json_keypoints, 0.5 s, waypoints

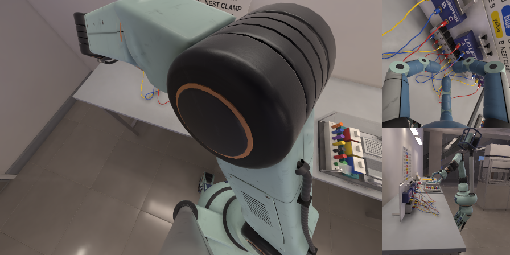R 421 521 300, 74 2 -68, 32 -89 32, 24, tips 0 -20 132, 17 10 132, -18 10 133. Base. Head 18 68. Camera 26 228 661, 35 12 -93, 31 -95 0
{"arm": {"points": [333.1, 518.8, 381.1, 414.2, 540.8, 292.7, 428.4, 501.7, 307.0], "thumb": [0.0, -19.7, 132.5], "index": [17.3, 10.1, 132.3], "middle": [-17.6, 10.2, 132.5]}, "base": [0.0, 0.0, 0.000], "head": [0.319, 1.189]}

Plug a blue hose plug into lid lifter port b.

{"done": true}
